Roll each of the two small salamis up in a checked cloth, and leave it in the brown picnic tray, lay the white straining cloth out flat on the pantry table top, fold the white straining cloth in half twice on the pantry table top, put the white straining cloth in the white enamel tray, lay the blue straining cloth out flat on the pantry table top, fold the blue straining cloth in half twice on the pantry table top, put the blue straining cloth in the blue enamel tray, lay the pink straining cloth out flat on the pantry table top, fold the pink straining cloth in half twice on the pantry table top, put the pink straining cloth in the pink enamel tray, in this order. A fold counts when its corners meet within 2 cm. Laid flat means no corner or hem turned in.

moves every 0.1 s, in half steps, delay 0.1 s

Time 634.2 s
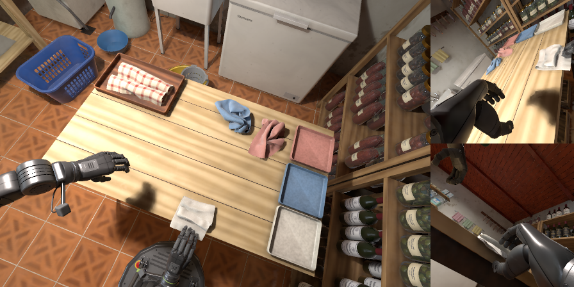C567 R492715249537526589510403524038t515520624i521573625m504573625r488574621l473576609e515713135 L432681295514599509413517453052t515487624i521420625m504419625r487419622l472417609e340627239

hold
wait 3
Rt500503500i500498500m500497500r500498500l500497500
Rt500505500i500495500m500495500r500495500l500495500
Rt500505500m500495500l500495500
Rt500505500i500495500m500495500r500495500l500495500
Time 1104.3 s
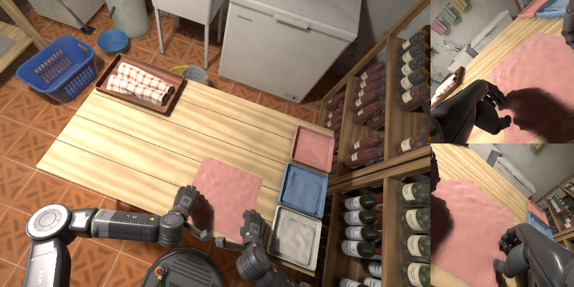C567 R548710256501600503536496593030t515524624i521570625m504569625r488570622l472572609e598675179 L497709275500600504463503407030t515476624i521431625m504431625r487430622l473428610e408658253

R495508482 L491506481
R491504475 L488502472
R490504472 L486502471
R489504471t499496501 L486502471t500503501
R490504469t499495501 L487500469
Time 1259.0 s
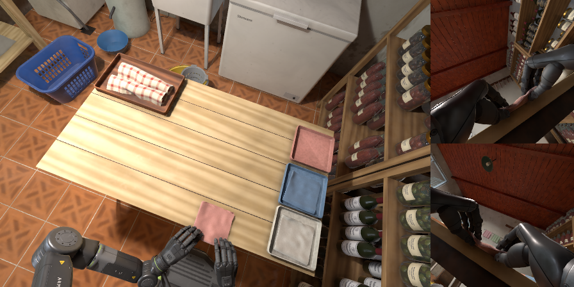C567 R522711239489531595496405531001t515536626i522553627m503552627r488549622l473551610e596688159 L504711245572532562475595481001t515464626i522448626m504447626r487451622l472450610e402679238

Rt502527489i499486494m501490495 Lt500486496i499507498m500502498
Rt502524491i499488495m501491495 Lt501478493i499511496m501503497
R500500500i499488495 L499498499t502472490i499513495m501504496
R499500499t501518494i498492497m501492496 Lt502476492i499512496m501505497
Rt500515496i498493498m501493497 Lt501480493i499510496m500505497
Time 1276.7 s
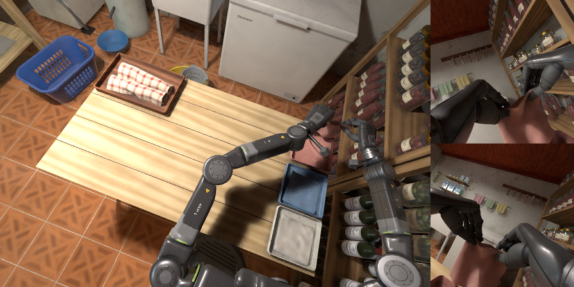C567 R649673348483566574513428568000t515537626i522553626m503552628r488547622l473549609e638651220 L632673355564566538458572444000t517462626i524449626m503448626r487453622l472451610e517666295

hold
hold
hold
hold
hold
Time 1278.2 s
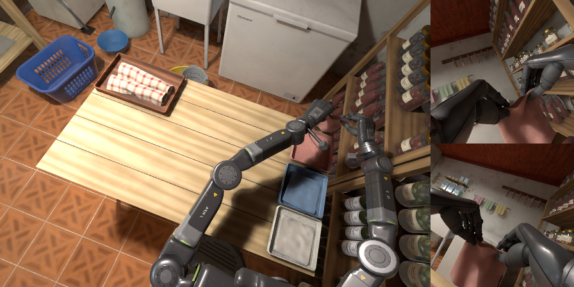C567 R652674356484563576512425565000t515537626i522553626m503552628r488547622l473549609e633659229 L634674363566564540460575448000t517462626i524449626m503448626r487453622l472451610e524668291

R500530503t501517495i498492497 L496530502
R495530487t501516495m501493496 L491532486500498500500
R489528476499498501500 L486528476497496500500
R486520468494496503500 L483520468494494500500
R485514467492496503500 L483514465492496503500
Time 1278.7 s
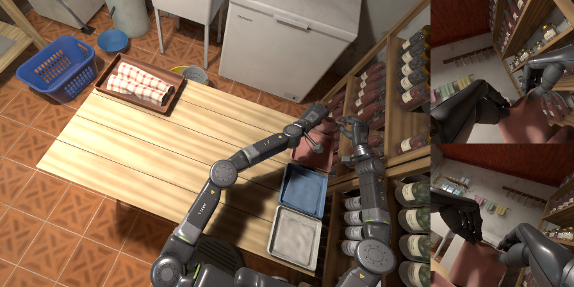C567 R651682355483562576511424564000t515537626i521553626m503552627r488547622l473549609e635665229 L633682362565563542461575447000t517462626i524449626m503448626r487453622l472451610e523675293

R485514467489498503500t501517495 L483514465490498505500
R485518467489498503500t501516495 L483516465490498505500
R485518467492498503500 L483520465492498503500
R486520465494498503500 L485522467493500502500
R486520468494500503500 L487522469493500502500
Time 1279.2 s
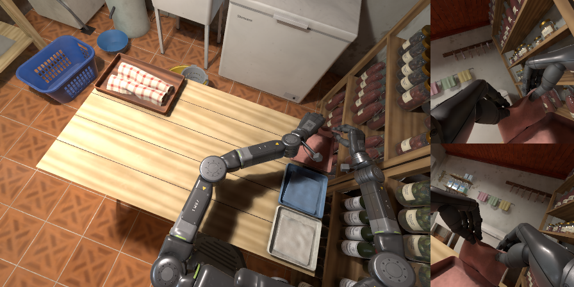C567 R648687346480568571512430570000t515537626i521553626m503552627r488547622l473549609e642661220 L630687353562568539460570441000t517462626i524449626m503448626r487453622l472451610e515678297

R486522468493500502500 L486522471494500503500
R485522467493500502500 L485522469494500503500
R485522467 L485522469494500503500
R486520468494500503500m501493497 L486520468494500503500
R487520469493498502500 L485520469493500502500
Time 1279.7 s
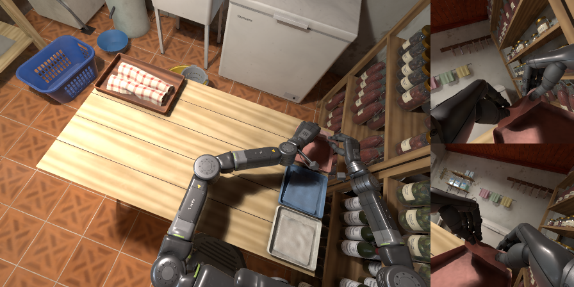C567 R645693338479570568513433573000t515537626i521553626m503552627r488547622l473549609e649663212 L627693345560572535458566437000t517462626i524449626m503448626r487453622l472451610e510682299

R489514476 L486514476
R491510483496500502500 L491508483496502502500
R495504490 L494502492
hold
hold
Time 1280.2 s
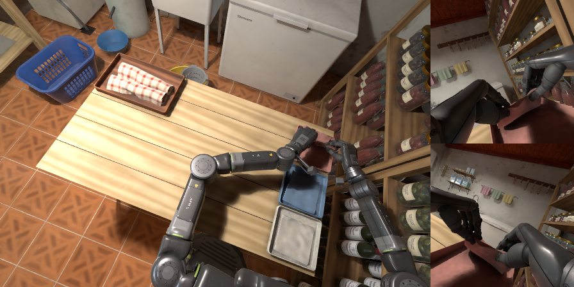C567 R643697334478573565514436576000t515537626i521553626m503552627r488547622l473549609e651663208 L625696341560574532457563435000t517462626i525449626m503448626r487453622l472451610e507684300

hold
hold
L497498500
hold
L497496500
L497496500
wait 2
R495502493499500501500 L495502493
R494506486496500502500 L494508486496500502500
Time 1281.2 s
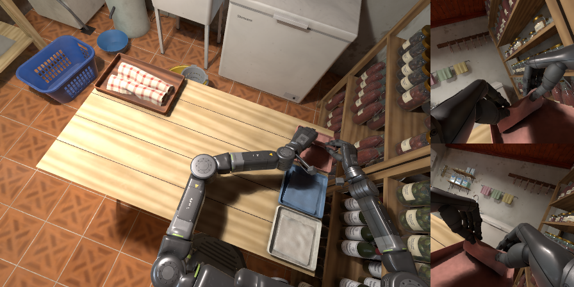C567 R643697334478573565514436576000t515537626i521553626m503552627r488547622l473549609e651663208 L625696341560574532457563435000t517462626i525449626m503448626r487453622l472451610e507684300

R492512479493500502500 L491516478493500502500
R488514475492500503500 L489518474492500503500
R486516471492500503500 L488518472492500503500
R486514471492500503500 L488516472492500503500
R486516471492500503500 L486516471490500505500
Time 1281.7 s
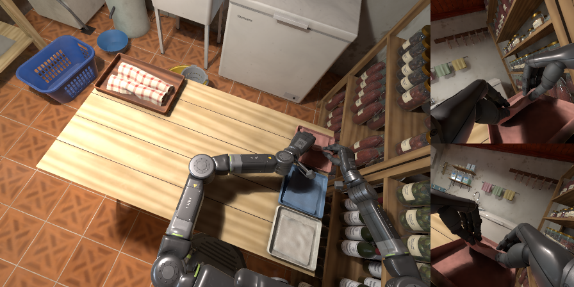C567 R642700329476576561515441579000t515537626i521553626m503552627r488547622l473549609e652661204 L623700336558576528456559432000t517462626i525449626m503448626r487453622l472451610e505685300

R486516474492500503500 L488514472490500505500
R489512479492498503500 L491512481492500503500
R492510488 L492510488
R494504495497500500500
L497500497499500501500
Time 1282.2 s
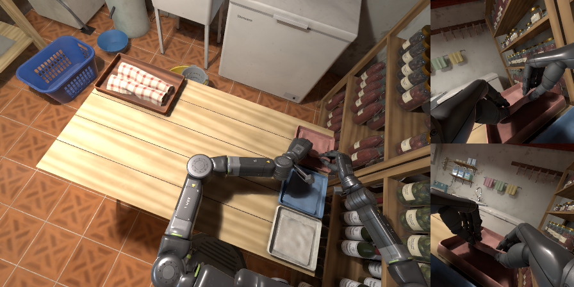C567 R639704323474579556516447583000t515537626i521553626m503552627r488547622l473549609e653658201 L621705330556580523455553428000t517462626i525449626m503448626r487453622l472451610e503687301

hold
L497496497
hold
Rt501514496i500494498m501495497r500502500l499501500 Lt500477491i496512495m501506497r500498500l500499500
R496498499t501505497i500501499m501502498r499508500l500506500 Lt499489495i497503498m501499498r500492500l498493500
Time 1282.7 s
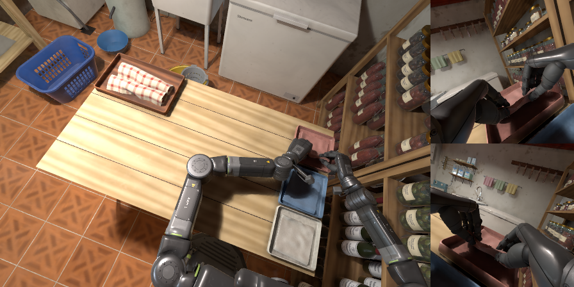C567 R639705323474579555517447583000t515537626i521553626m503552627r488547622l473549609e653658201 L621705330555580523454552428000t517462626i524449626m503448626r487453622l472451610e503687301

Rt500496498i500509499m501510498r500513501l499514500 Lt499503498i497492499m500491499r500487501l499484501
Rt500492499i500514501m501512499r500515500l500516500 L497498497t498509499i498489499m500489499r500486500l500484500
Rt500490499i500511499m500511499r500511500l500511500 Lt499511500i498488499m500489500r500489500l501490499e501494499
Rt500494500i500505500m500505500l500506500 Li499492500m500494500l501496499
Rt500498500i500500499m500501500 Lt500503500i499497500m500498500
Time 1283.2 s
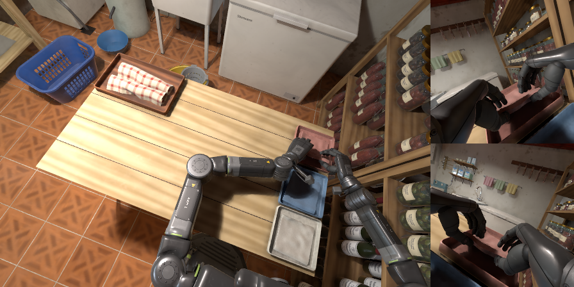C567 R639705323474579555517447583020t515530624i521565626m504565625r487564622l472565609e653658201 L621705330555580523454552428019t515470624i521436625m504436625r487437622l472434609e503686301

Ri500499500 Lm500501500
Rt500501500 Li500501500
hold
hold
Lt500499500
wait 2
R494496486497500500500 L494494486499500499500
R488492475496500502500 L489492474497500500500
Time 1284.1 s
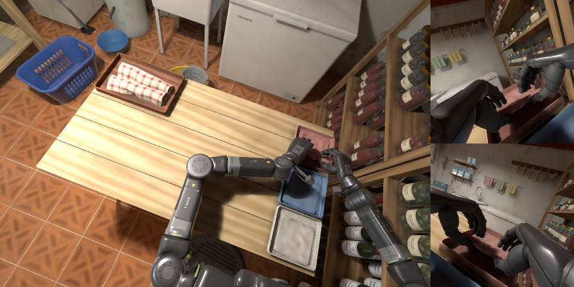C567 R639705323474579555517447583020t515529624i521564625m504565625r487565622l472567609e653658201 L621705330555580522454552428020t515470624i521436625m504436625r487435622l472433609e503686301

R485484469496500502500 L486486468496500502500
R486484471496500502500 L486484471496500502500
R492488482 L491488483
R495496493 L494496495
hold
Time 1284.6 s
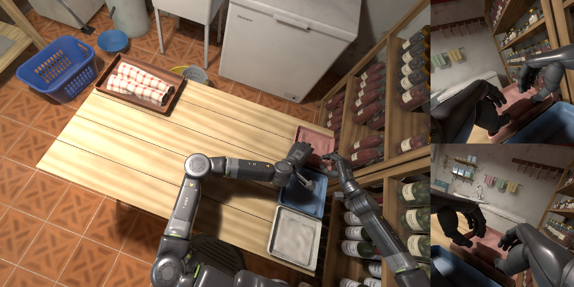C567 R637702317473580553518450585020t515529624i521564625m504565625r487565622l472567609e653654196 L619703323555581520454550426020t515470624i521436625m504436625r487435622l472433609e502685301

hold
hold
R497492497 L497492497
R496482496e492482503 L497482497e504512493
R494468497e489468503 L497466497e506516484
